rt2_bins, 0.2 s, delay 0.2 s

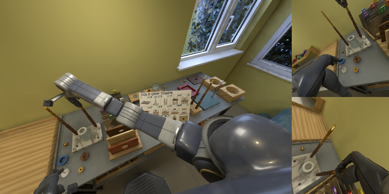R 632 171 314, 0 -12 -99, 83 56 -6, 0, tips 15 36 124, 23 47 125, 6 56 126, -10 43 56, -22 41 51. L 298 297 175, 12 3 -99, -95 -28 -13, 96, tips 15 12 123, 21 -106 124, 4 -106 125, -13 -107 122, -28 -104 102. Base. Head -26 46. Camera 106 -34 783, 63 -30 -72, -44 -90 0

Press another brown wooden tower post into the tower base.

0 128 128 127 128 128 128 255 128 128 128 128 128 128 128 128 128 128 128 128 128 128 128 128 128 128 128 128 128 0 128 128 128 128 128 128 128 128 128 128 128 128 128 128 128 128 128 128 128 128
